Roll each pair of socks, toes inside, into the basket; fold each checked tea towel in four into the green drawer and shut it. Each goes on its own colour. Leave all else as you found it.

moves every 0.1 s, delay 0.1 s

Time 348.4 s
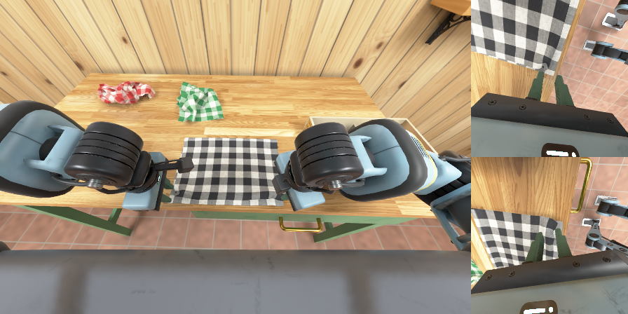C555 R533599292500599517526516405024e606569284 L458599290500599514501514401023e381541278 E500555

B461491499
B452489499
B445488499
B440487500
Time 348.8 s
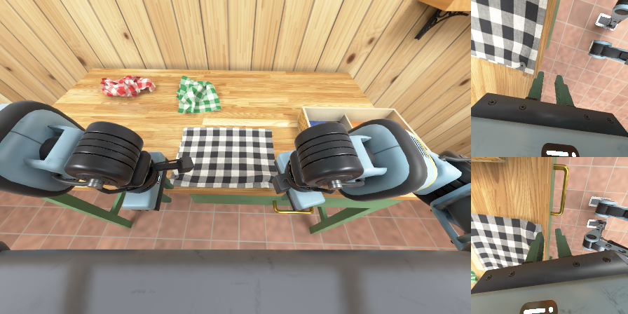C555 R533599292500599517526516405024e606569284 L458599290500599514501514401023e381541278 E500555

B437486500
B437486499
B439486499
B442487499
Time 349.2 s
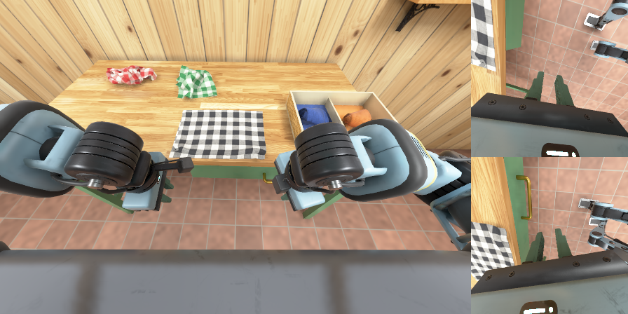C555 R533599292500599517526517405024e606569285 L458599290500599514501514401023e381541279 E500555

B448489500
B457491500
B466492500
B477495499
